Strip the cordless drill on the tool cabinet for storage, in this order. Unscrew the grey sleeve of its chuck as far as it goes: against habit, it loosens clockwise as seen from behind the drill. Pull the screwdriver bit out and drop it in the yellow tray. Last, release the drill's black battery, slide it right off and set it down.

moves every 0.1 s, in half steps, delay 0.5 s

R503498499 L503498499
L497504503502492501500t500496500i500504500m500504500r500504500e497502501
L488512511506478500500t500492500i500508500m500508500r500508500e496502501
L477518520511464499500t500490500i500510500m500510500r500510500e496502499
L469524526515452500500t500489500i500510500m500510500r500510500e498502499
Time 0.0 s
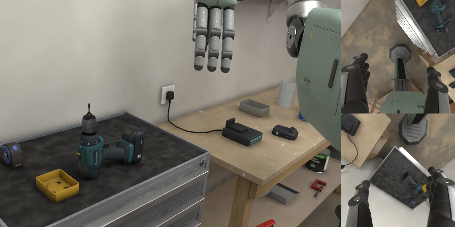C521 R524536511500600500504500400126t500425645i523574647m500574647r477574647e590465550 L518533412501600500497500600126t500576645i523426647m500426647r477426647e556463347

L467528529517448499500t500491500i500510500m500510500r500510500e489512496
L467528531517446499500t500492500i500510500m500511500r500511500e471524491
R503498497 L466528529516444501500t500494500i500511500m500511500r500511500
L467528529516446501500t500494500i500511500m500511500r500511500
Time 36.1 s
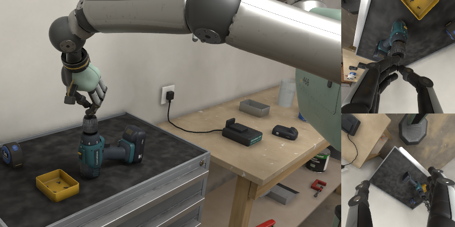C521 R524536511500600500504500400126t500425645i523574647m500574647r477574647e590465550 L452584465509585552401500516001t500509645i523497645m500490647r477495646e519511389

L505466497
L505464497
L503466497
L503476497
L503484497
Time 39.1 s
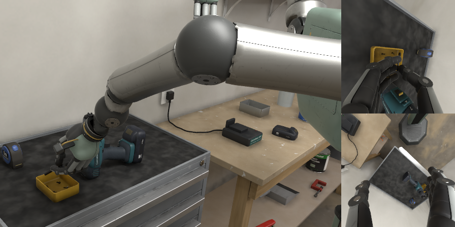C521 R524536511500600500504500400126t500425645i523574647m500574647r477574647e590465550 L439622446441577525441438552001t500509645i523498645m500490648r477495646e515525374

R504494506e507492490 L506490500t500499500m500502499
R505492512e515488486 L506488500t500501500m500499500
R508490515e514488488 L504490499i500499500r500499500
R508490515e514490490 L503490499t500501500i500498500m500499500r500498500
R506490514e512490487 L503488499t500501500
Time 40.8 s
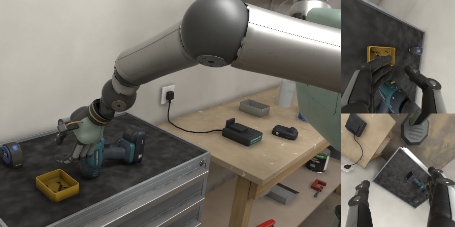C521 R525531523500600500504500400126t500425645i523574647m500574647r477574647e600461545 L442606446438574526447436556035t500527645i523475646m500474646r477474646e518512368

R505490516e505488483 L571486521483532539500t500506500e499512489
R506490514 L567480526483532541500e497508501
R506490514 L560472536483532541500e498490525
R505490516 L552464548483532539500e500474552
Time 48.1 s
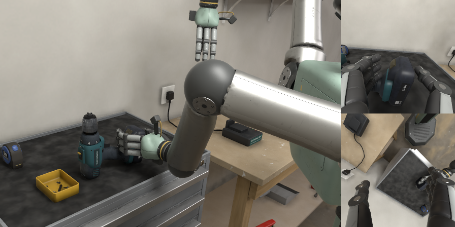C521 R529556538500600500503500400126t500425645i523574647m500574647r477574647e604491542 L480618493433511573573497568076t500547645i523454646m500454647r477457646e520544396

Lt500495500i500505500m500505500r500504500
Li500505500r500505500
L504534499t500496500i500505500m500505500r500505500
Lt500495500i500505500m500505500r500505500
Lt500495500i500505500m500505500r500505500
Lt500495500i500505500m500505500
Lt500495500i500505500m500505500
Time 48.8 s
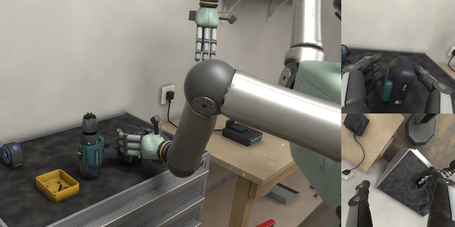C521 R529556538500600500504500400126t500425645i523574647m500574647r477574647e603491542 L479618493432511573573497568069t500544645i523458646m500458647r477459646e520544395

Lt500495500i500505501m500505500r500505501
Lt500500499i500505501m500505500
Lt500501500i500505500m500505500
Li500506500m500505500r500505500
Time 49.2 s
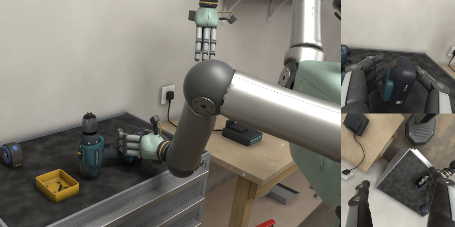C521 R529556538500600500504500400126t500425645i523574647m500574647r477574647e603491541 L479618493432511573573497568060t500540645i523463646m500462647r477460646e520544395

Li500506500m500505500r500501500
Li500505500m500505500r500500501
Li500506500m500505500r500500501
Li500506500m500505500r500501500
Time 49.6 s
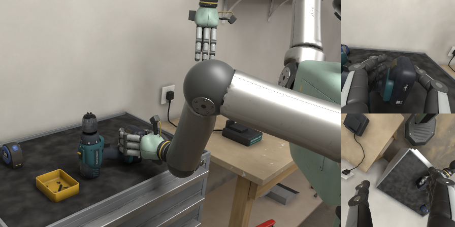C521 R529556538500600500503500400126t500425645i523574647m500574647r477574647e604491541 L479618493432511573573496568052t500538645i523469647m500468647r477460646e520544395

Li500506500m500501500r500501500
Li500506500
Li500506500
Li500506500
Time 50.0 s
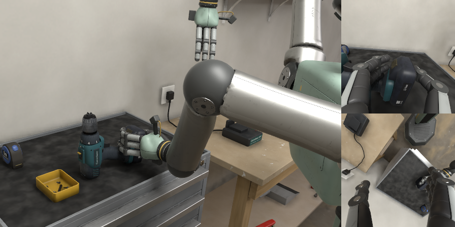C521 R529556538500600500503500400126t500425645i523574647m500574647r477574647e604491541 L479618493432511573573496568048t500539645i523475647m500474647r477460646e520544395

Li500506500
Li500506500r500500501
Lt500499500i500501500
Lt500486498i500507497m500508498r500507500
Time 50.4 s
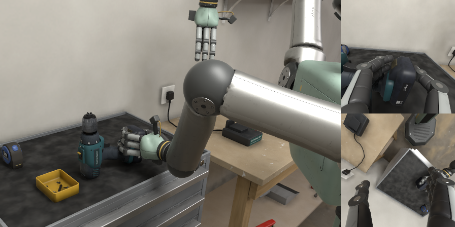C521 R529556538500600500503500400126t500425645i523574647m500574647r477574647e604491541 L479618493432511573573496568047t500539645i523483647m500474647r477460646e520544395

L506534500507502485500t500473493i500513494m500514496r500514499
L508534502509502484500t500465488i500518491m500519494r500519497e488538484
L506534502510504482500e488544477
L506526500507504485500e490532478
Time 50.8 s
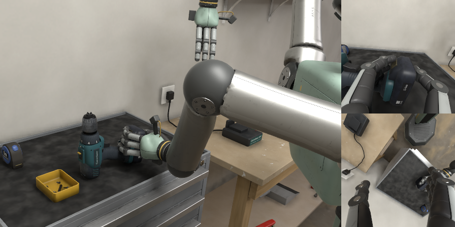C521 R529556538500600500503500400126t500425645i523574647m500574647r477574647e604491541 L479618493432511573573496568047t500539645i523487648m500474647r477460646e520544395

L509524499506502489500t500470489e492530485
L508524501506502489500i500516493
L508524501
L508524501505504491500
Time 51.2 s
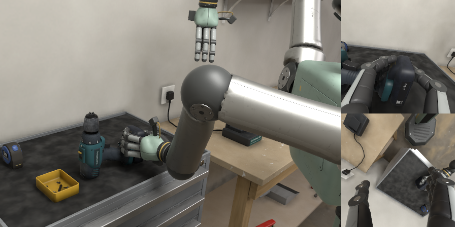C521 R528556538500600500504500400126t500425645i523574647m500574647r477574647e604491541 L479619493433511574573489568041t500533644i523488646m500474647r477468646e518548393

hold
hold
hold
L506516500t500476492i500513494m500516495r500509498
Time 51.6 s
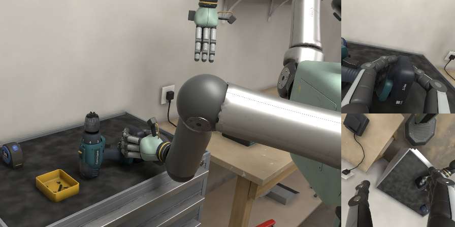C521 R529556538500600500503500400126t500425645i523574647m500574647r477574647e604491541 L479619493433512573572486568041t500533644i523489646m500474647r477468646e517549390

L507508498t500481495i500510496m500514496r500506499
L505498497t500484496i500508497m500512497r500504500
L505490497504502495500t500487497i500507497m500511497r500503500
L505482497t500489498i500506498m500510498r500502500
L503472497t500490498i500506498
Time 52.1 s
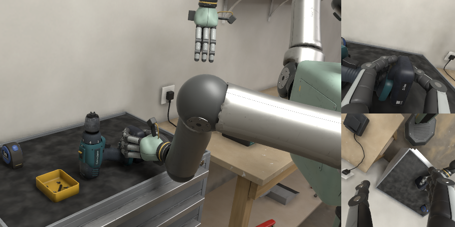C521 R529556538500600500503500400126t500425645i523574647m500574647r477574647e604491541 L479619493433512574572485568041t500533644i523489646m500474647r477467646e517549390

L503462497t500491499i500505498m500510498
L503456497t500492499r500501500
L503448499m500509498r500499500
L503446499t500492498
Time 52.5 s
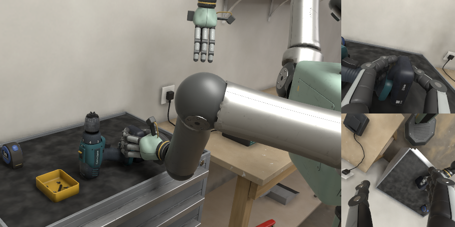C521 R528556539500600500503500400126t500425645i523574647m500574647r477574647e604491541 L479618493434513574572484567042t500533644i523488646m500473647r477466646e518547388

L503448499
L504454499
L504466499t500493499m500508498
L503476497i500504498
